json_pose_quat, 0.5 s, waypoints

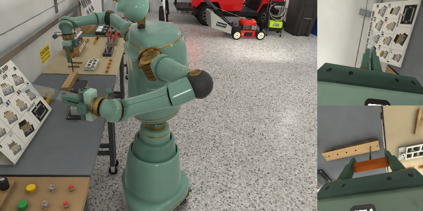R 448 -420 985, -2 1 -100, -21 -98 0, 79. L 435 354 1099, 82 -57 0, 0 0 -100, 5. Base. Camera 342 1269 1567, -24 -84 -49, -97 25 4
{"right": {"position": [0.448, -0.420, 0.985], "rotation": [0.003, -0.994, 0.106, 0.012], "gripper": 0.079}, "left": {"position": [0.435, 0.354, 1.099], "rotation": [0.326, -0.328, 0.627, -0.627], "gripper": 0.005}, "base": [0.000, 0.000, 0.000]}

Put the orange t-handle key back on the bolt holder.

{"right": {"position": [0.445, -0.420, 0.980], "gripper": 0.069}, "left": {"position": [0.434, 0.354, 1.099], "rotation": [0.326, -0.327, 0.626, -0.628], "gripper": 0.000}}
